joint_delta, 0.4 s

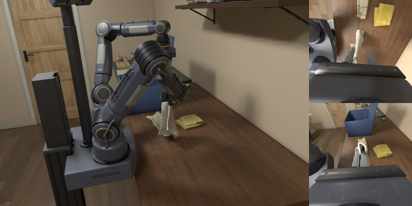R joints 15 31 35 120 57 34 -125, 375 62 274, 1 92 -39, 100 -1 0, 3. L joints 8 13 38 89 -25 91 122, 400 158 384, 0 0 -100, 100 0 0, 36. Torso joints 545. Base. Camera 52 -1200 711, 19 92 -33, 97 -23 -8

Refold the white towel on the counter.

R407407412460341552711498 L526480489494511502450500 B500500500
